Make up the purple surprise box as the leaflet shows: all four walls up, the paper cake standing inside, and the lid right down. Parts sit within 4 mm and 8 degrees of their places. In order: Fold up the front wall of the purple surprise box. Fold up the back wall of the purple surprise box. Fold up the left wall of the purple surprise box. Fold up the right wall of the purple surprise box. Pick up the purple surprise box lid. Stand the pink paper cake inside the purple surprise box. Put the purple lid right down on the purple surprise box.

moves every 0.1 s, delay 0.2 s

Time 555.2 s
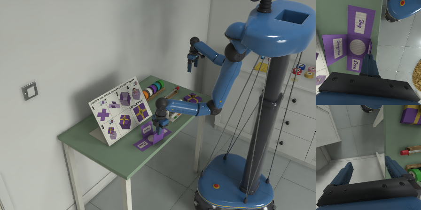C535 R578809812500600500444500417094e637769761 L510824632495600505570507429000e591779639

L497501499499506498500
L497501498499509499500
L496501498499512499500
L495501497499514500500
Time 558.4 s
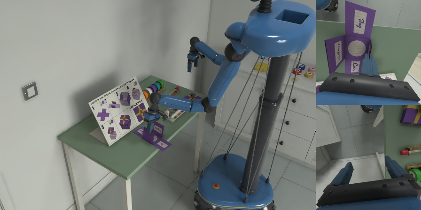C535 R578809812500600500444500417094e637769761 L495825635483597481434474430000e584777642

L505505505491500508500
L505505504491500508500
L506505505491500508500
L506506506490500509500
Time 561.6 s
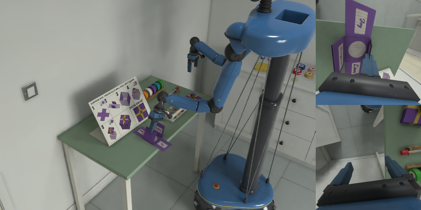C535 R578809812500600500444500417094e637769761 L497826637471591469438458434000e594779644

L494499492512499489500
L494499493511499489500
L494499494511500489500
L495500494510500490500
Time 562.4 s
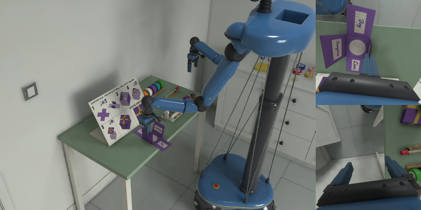C535 R578809812500600500444500417094e637769761 L492824632500600500432500427000e573773639

L499501497503500496540
L500501499500499499540
L500501500500499500540
L500500500500500500540
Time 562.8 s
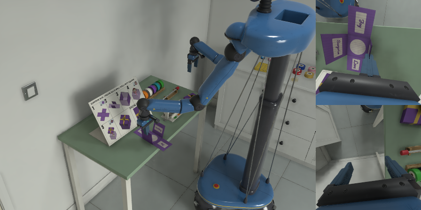C535 R578809812500600500444500417094e637769761 L491824631508599508432511428004e566769636

L500499500499500500534
hold
L500500500500500500500
hold
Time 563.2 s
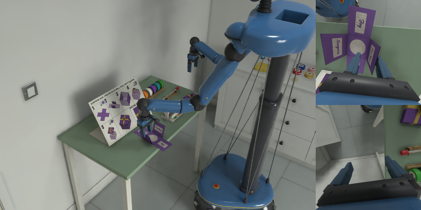C535 R578809812500600500444500417094e637769761 L491824631508599507432510427053e566769636

hold
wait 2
L501493499
L502486498
L500479496500500502500
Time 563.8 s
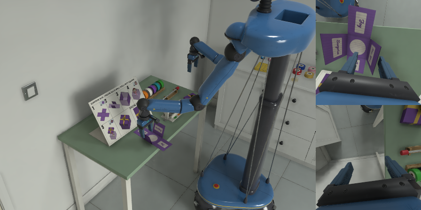C535 R578809812500600500444500417094e637769761 L491824631508599507432510427060e566769636

L498475493500498505497
L503479490502495509507
L511487489504492511490
L520495490506489510500
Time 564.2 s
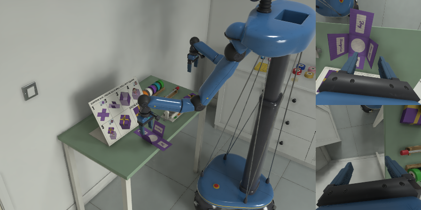C535 R578809812500600500444500417094e637769761 L491816629504600507433508426060e567770636

L527501491507487508500
L531505493508487506496
L532506495509487505495
L531506497509487504500
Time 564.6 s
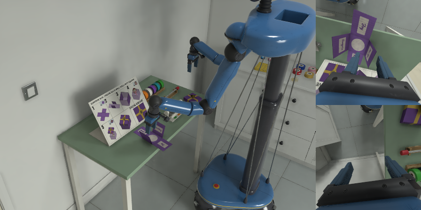C535 R578809812500600500444500417094e637769761 L499813625487598515444505417050e582776634

L529505498510487503497
L528502499510487503500
L525500498510487503500
L519497497510488503500
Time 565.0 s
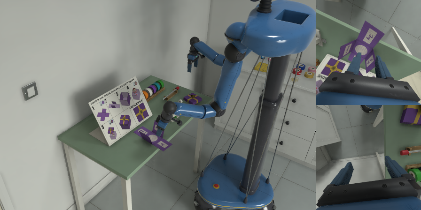C535 R578809812500600500444500417094e637769761 L513815623477594525462515409042e598780637

L514495496510488504500
L507494494511488504500
L502493491511488504503
L501496489512489503500
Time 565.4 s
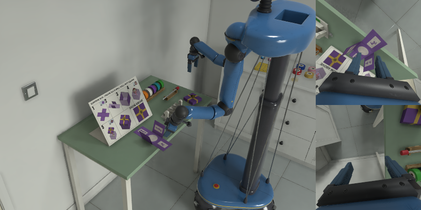C535 R578809812500600500444500417094e637769761 L522814622466588533479527406042e609781641

L501500489512489502500
L501503489513490501500
L503505490513490500496
L504507491513490499500
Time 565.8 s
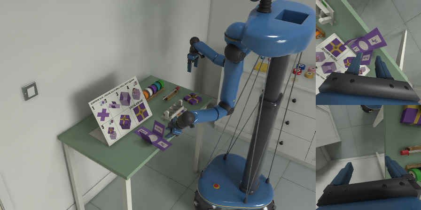C535 R578809812500600500444500417094e637769761 L522812617456579542493543410045e610781641

L506509493513490499500
L506510494514491499505
L505510494514491499514
L505510494514491499500
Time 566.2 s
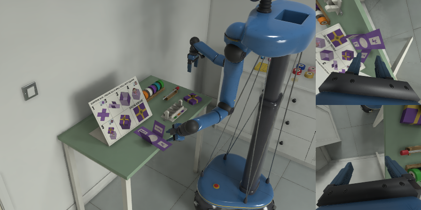C535 R578809812500600500444500417094e637769761 L524815614449570550507561421041e610781641

L505511495514491500500
L506511496514491500496
L507511497514492499500
L507512499514493499500
